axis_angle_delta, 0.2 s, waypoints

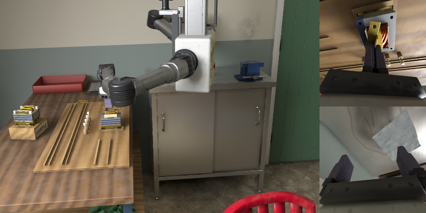R 48 -622 283, 0 0 -100, 0 100 0, 94. L 402 274 124, 0 0 -100, 8 100 0, 2. Base. Camera -195 1794 703, 20 -92 -35, -98 -21 -2

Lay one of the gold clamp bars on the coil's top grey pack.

right position: 0.0 0.0 0.0; rotation: -0.81 0.59 0.03 0.1
left position: -0.9 4.2 -0.1; rotation: -0.01 0.00 1.00 15.5; gripper: 0.0
base: 0.0 0.0 0.0
